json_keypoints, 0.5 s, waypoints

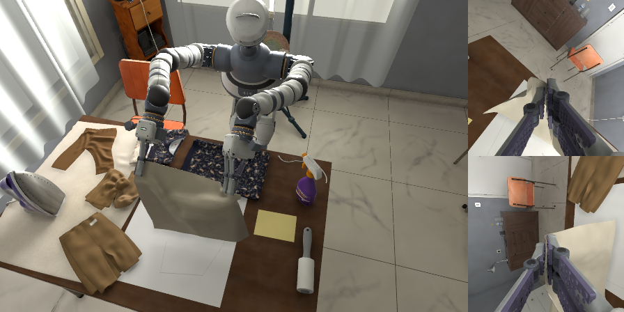R 739 -162 336, 84 0 -55, -55 0 -84, 2. L 736 116 342, 84 0 -55, 38 -72 58, 2. Camera 1167 271 1064, -59 -19 -78, -27 96 -3
{"right": {"points": [638.7, -162.2, 401.8, 745.1, -162.1, 345.2, 733.0, -162.2, 326.9]}, "left": {"points": [635.8, 115.8, 408.3, 740.4, 107.9, 348.9, 731.9, 123.9, 335.9]}}

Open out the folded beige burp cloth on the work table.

{"right": {"points": [638.7, -162.7, 402.3, 744.5, -162.1, 344.8, 733.3, -162.0, 327.8]}, "left": {"points": [635.7, 115.7, 408.3, 739.9, 108.6, 348.3, 732.3, 122.9, 336.7]}}
